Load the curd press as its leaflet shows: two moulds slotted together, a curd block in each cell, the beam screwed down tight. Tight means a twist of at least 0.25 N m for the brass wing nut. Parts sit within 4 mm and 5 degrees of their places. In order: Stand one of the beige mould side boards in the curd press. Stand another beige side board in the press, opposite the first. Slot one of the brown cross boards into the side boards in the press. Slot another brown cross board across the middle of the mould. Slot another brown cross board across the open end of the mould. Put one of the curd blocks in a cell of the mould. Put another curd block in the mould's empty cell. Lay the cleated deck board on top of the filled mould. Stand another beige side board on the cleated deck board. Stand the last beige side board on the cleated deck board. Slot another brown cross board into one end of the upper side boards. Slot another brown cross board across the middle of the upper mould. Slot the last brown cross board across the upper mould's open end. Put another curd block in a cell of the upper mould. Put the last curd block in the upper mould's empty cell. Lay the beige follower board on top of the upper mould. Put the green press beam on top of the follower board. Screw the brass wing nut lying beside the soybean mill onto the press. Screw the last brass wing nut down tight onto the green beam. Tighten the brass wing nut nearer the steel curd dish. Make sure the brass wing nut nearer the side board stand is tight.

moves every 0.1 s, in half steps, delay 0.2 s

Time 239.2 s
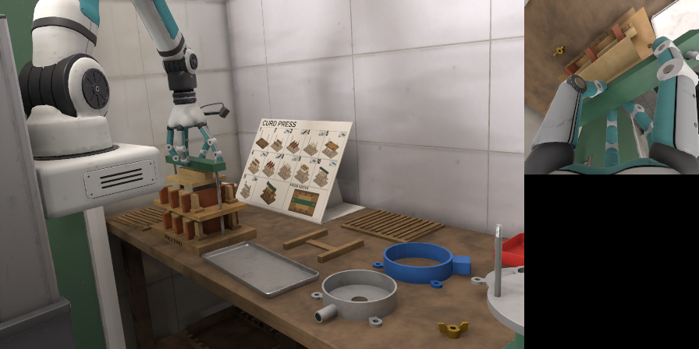C512 R448553557500600500421501439033t500474646i589471645m513520646r486520646l411470645e425420487

R501510496t500523487m503482493r497483493
hold
R499498496
hold
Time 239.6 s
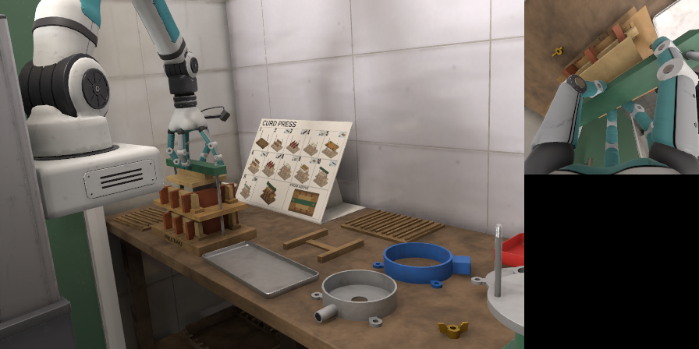C512 R448555558500600500421501439033t500474646i589471645m513520646r486520646l411470645e426421488

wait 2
Rt500512494m500492497r501493497
Rt500501500m500499500r500499500
Rt500499500m501500500r499500500
Rm501500500r499500500
Rt500500499m501500500r499500500
Rt500499500i502500499m502501500r498501500l498500499
Rt500496500i503499498m504504500r496504500l497499498
Rt500495500i511496494m506505500r495505500l487496493
Ri516495491m504504500l487496492
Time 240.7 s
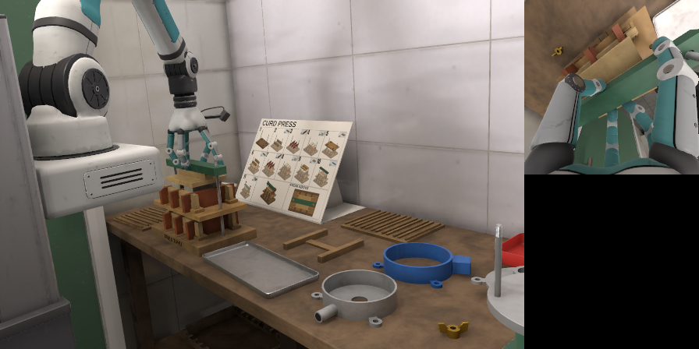C512 R448555558500600501421501439037t500472647i589471645m514522646r486522646l411470645e426421488

Rt500499500i513496492r498502501l487496491
R501496498i512496491l489497492
Ri508497493l490497493
R501490498i506498495
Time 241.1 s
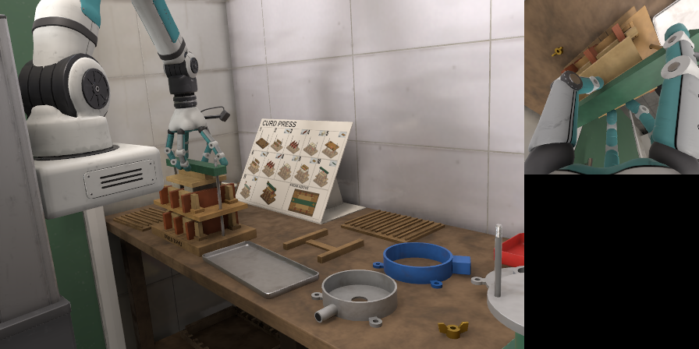C512 R448555558500600500421501439049t500467647i604466637m519526646r481527646l398466637e426421488

R499482498i504499497l497499497
R499472496
R499464496
R501468498l497499497
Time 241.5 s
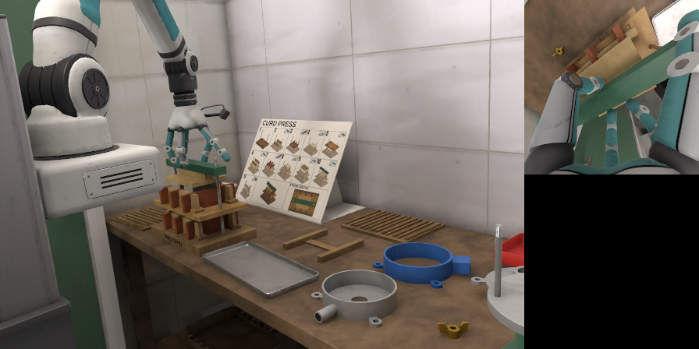C512 R448554558500600500421501439050t500467647i612463630m519527646r481527647l389464631e426420487

hold
R501496498
hold
hold
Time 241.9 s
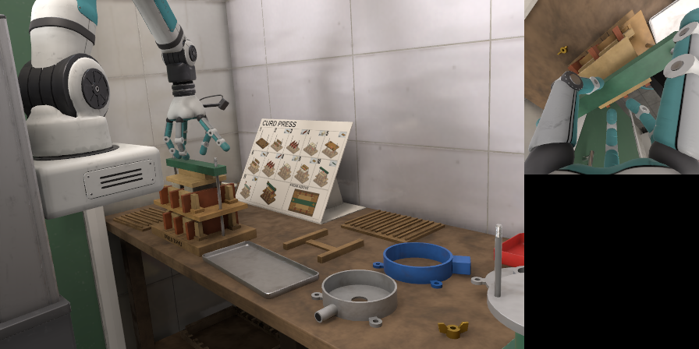C512 R448548558500600501421501439049t500467647i613463629m519527646r481527647l389464630e424419483

Rt500506500i503499497m497495501r504495500l496499496
Ri491503508l507502506
Ri490503509m497495500l509503508
Ri490503509l510504509
Ri489504508l511504508
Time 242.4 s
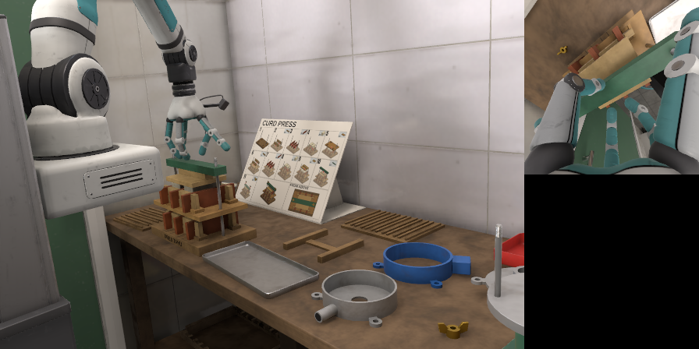C512 R448548558500600501421501439042t500472647i613463629m517524647r483524647l388464630e425419484

Ri489504508l511504508
Ri489504507l512504507
Ri488504506l512504507
Ri489503506l509503505
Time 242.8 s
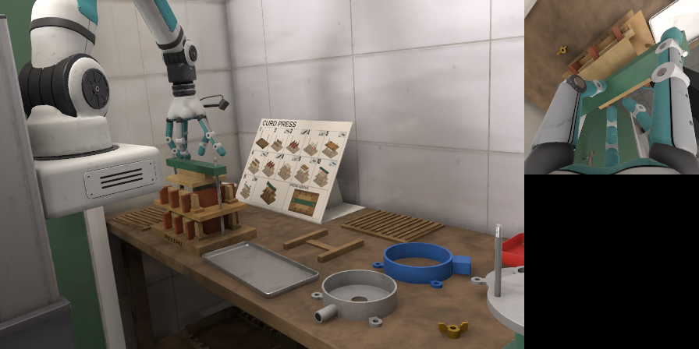C512 R448548558500600500421501439037t500473647i597469642m516521647r485522647l402468641e425419484

Ri488504505
Ri490503504l503501501
Ri494502502
R504498495i495502501l503501501
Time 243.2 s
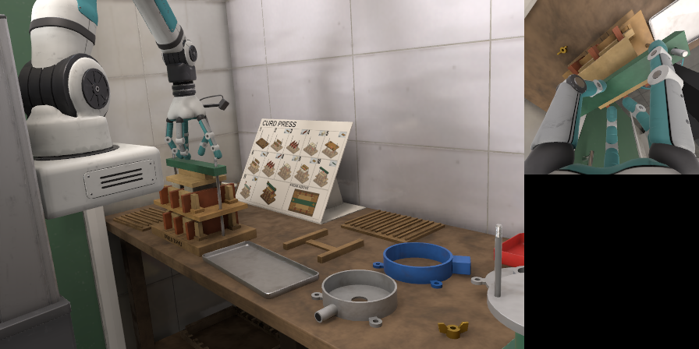C512 R448548558500600500421501439037t500473647i584473649m516521647r485522647l414472648e425419484

R522492490500506500500i496501501l506502502
R544486483500514500500i495502501l506502502
R574482473502524501500i495502501l506502502
R597480465502532501500i495501501l505501501
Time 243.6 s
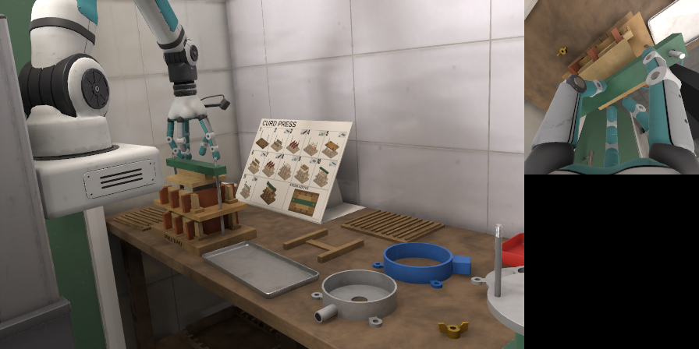C512 R450548557500600500420500441037t500473647i575476652m516521647r485522647l419474650e425419483

R608484450500538500500i496501500l504501501
R606492435498540499500i496501500l504501501
R594508419498542499500i496501500l504501501
R581522407499542498500i495502500
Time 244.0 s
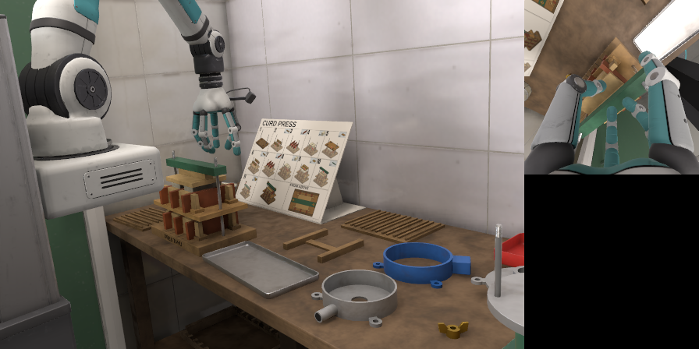C512 R469544550500600501408500460037t500473647i570477653m516521647r485522647l426476652e430418479

R572532400501540498500i495502500l503501500
R567534396500538500500i495502500l502501500
R566536394498538499500i495502500l502501500
R566538394499538498500i495501500l503501500
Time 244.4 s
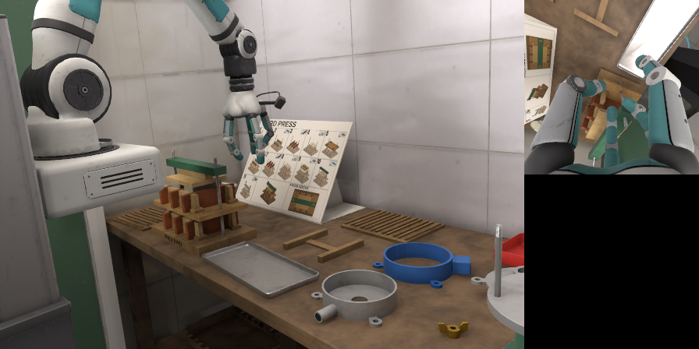C512 R488548531500600501400500491037t500473647i564479653m516521647r485522647l430477653e436418475

R566538394499538498500i496501499l503501500
R563538395498538499500i496501499l503501500
R563536395498538499500i497501499l503501500
R565536396498538499500i496501499l504501500
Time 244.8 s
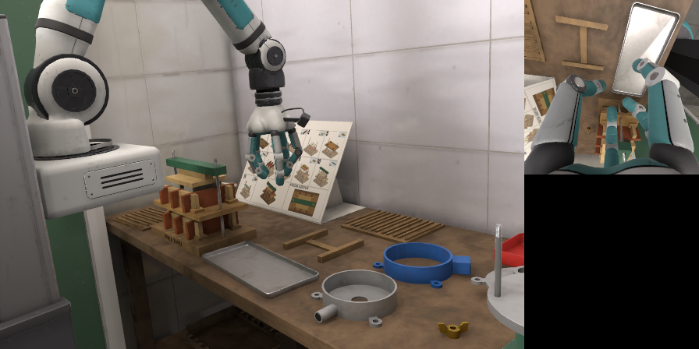C512 R502557509500600501402499519037t500473647i558481652m516521647r485522647l433478653e444419471

R565538396499538498500i496501499
R565538396499540498500i496501499l503501500
R565536396498540499500i496502499l503501500
R565536396498538499500i496502499l503501499
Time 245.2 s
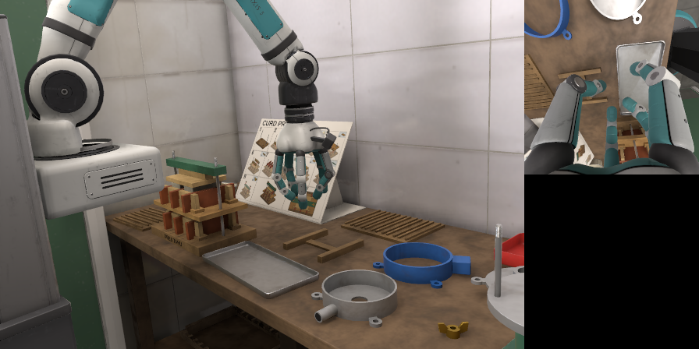C512 R517565486499600501412499547037t500473647i553482651m516521647r485522647l437479653e455424466

R565538396498538499500i496501499l503501499
R565538396498538499500i496501499l503501499
R564538398499538498500i497501498l504502499
R564536398499538498500i497501498l504502499
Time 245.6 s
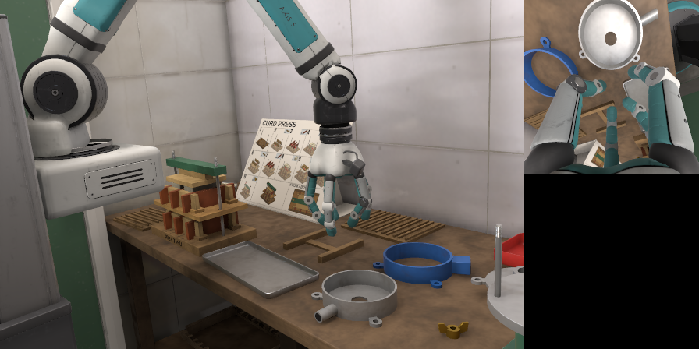C512 R529572467499600501426499568037t500473647i549484650m516521647r485522647l441480652e468431457

R564536398498538499500i497501498l504502499
R564536398498540499500i497501499l505501499
R564538398498540499500i498501499l505501499
R563536402497538497500l504501499
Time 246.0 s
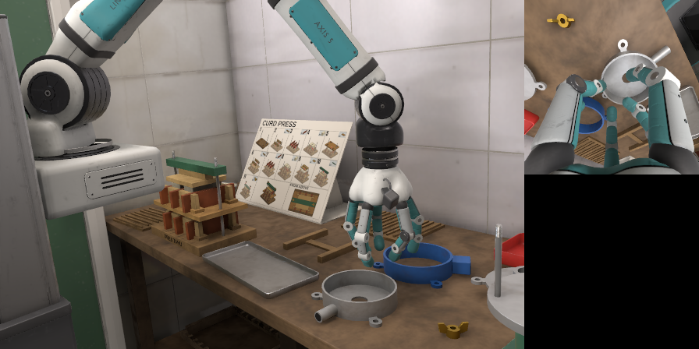C512 R544580444499600501449499586037t500473647i545485648m516521647r485522647l445483651e480441447

R554532413497532497500l504501499
R543528431499526498500l504501499
R524528459500516500500l503501498
R509526484498506499500l503501498
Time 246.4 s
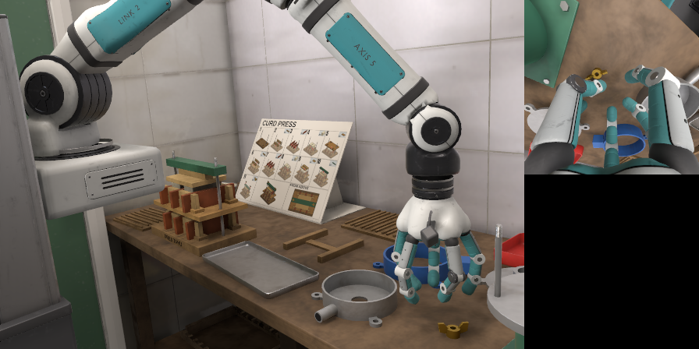C512 R559589420500600500478500598037t500473647i543486647m516521647r485522647l451484650e489455436

R501516496l503501498
Rl503501499
R498498499501500498500l502501499
hold
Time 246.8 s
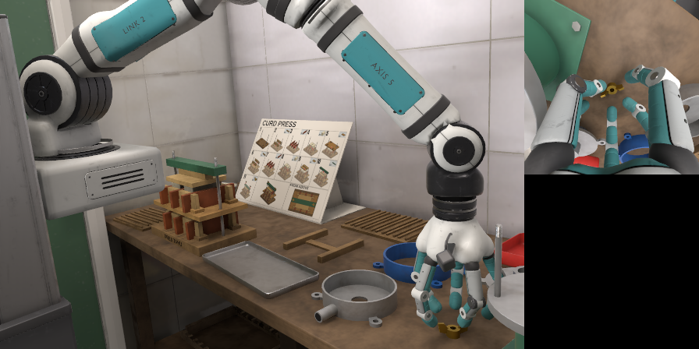C512 R563595414499600500486500599037t500473647i543486647m516521647r485522647l455485648e492462433

hold
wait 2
R497496503
R495498505
R495498503
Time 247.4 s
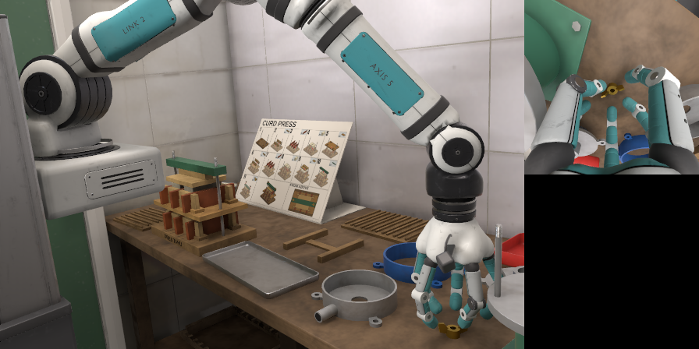C512 R563595414500600500486500599037t500473647i543486647m516521647r485522647l457486647e492462433

hold
hold
hold
R500506500
R500516500
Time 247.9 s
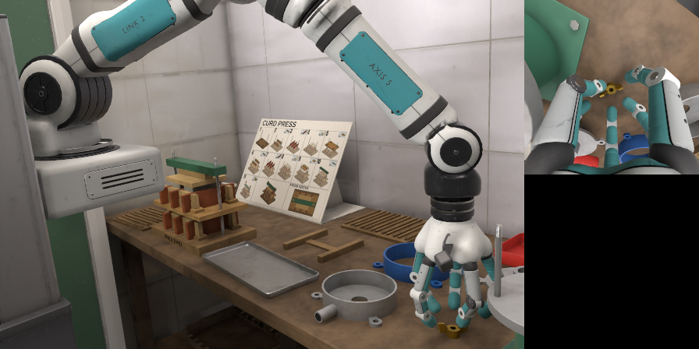C512 R563595415500600500486500599037t500473647i543486647m516521647r485522647l457486647e491462433

R500524500500498500500
R500524500
R498522501
R498516501
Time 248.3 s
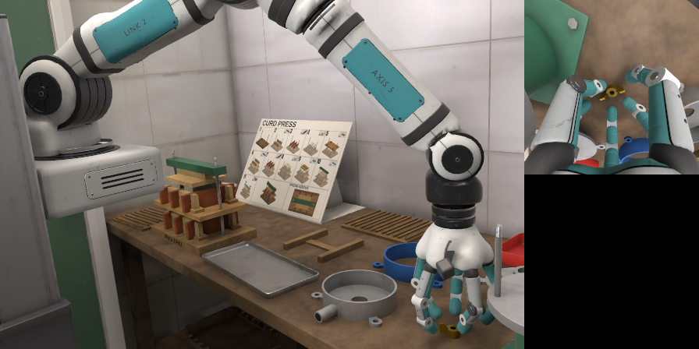C512 R563598415500600500485500599037t500473647i543486647m516521647r485522647l457486647e493464433

R496508499
hold
hold
R498498501
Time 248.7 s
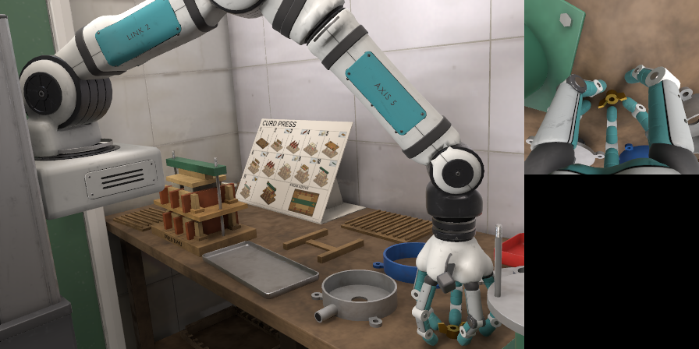C512 R563603415500600500485500599037t500473647i543486647m516521647r485522647l457486647e494467433

Rt500505501m498497500r502497500
Rt500506500
Rt500506500m498497500
Rt500506499m498497500r502497500
Rt500506499m498497500r502497500
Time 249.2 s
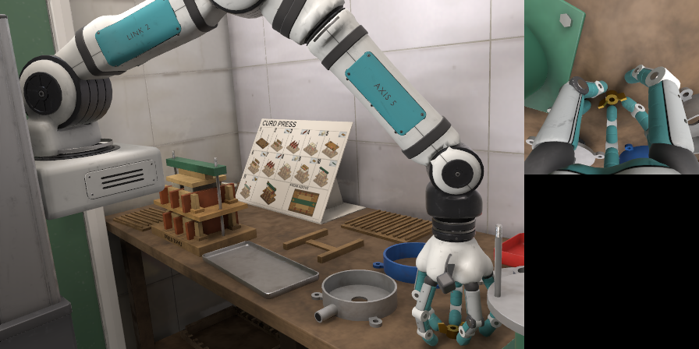C512 R563603415500600500485500599034t500476647i543486647m515520647r485521647l457486647e494467433

Rt500506499m498497500r502497500
Rt500506499m498497500r502497500
Rt500506499m497497499r502496499
Rt500506499m497496499r503496499
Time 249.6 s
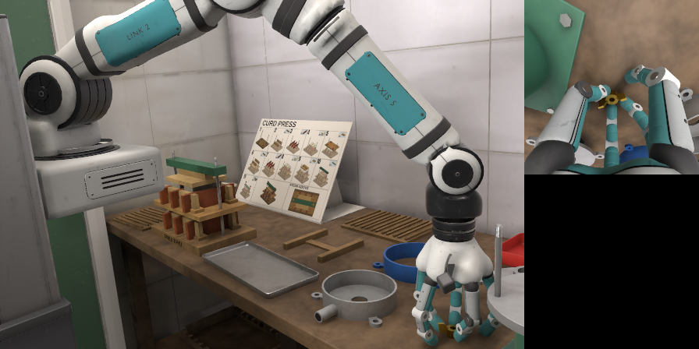C512 R563603415500600500485500599023t500483646i543486647m513517647r488517647l457486647e494467433

Rt500506499m497496499r503496499
Rt500506499r503496499
Rt500506499r503495498
Rt500508497
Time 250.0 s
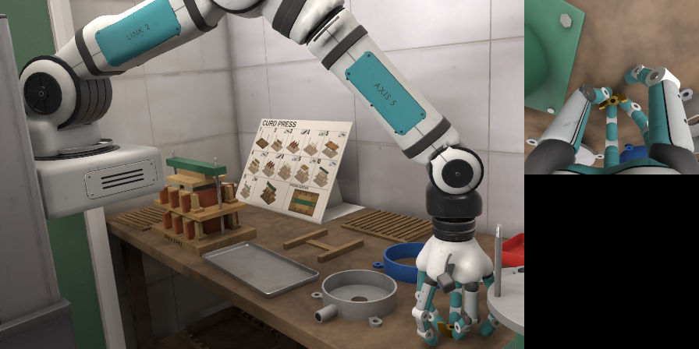C512 R563603415500600500485500599017t500488647i543486647m511515647r489515647l457486647e494467433

R498496501
R498482501
R495464503
R485446516500494500500
R469438535500486500500
